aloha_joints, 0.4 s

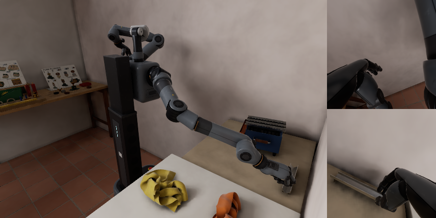R joints -36 60 29 57 79 -15 22, 179 -910 815, 42 -15 -89, 22 -94 26, 11, tips 17 33 123, 25 61 124, 6 61 125, -13 40 64. L joints 124 7 53 136 -119 -115 -105, 142 355 1238, 0 1 -100, -92 -38 0, 96, tips 17 13 122, 29 -106 123, 6 -107 125, -18 -107 121. Torso joints 638. Base. Camera -604 -1108 1424, 56 74 -37, 79 -62 -4
[2.158, 0.125, 0.927, 2.371, -2.069, -2.004, -1.826, 1.00, 0.017, 0.013, 0.122, 0.029, -0.106, 0.123, 0.006, -0.107, 0.125, -0.018, -0.107, 0.121, -0.629, 1.039, 0.504, 1.002, 1.377, -0.269, 0.380, 0.12, 0.017, 0.033, 0.123, 0.025, 0.061, 0.124, 0.006, 0.061, 0.125, -0.013, 0.040, 0.064, 0.638, 0.000, 0.000, 0.000]

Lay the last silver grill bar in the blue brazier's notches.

[2.159, 0.126, 0.928, 2.371, -2.069, -2.004, -1.826, 1.00, 0.017, 0.013, 0.122, 0.029, -0.106, 0.123, 0.006, -0.107, 0.125, -0.018, -0.107, 0.121, -0.532, 0.950, 0.520, 1.123, 0.609, -0.455, 0.912, 0.13, 0.017, 0.032, 0.123, 0.024, 0.061, 0.124, 0.006, 0.061, 0.125, -0.013, 0.040, 0.066, 0.638, 0.000, 0.000, 0.001]
